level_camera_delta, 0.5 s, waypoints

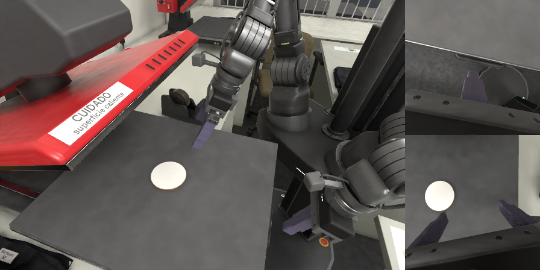R 2 386 466, -38 93 2, 7 1 100, 110. L 212 480 238, -32 94 12, 33 0 95, 0. Camera 599, 2 66 75, 100 -3 0

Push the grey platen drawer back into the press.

R554489593501500499500 L501500501500500500501
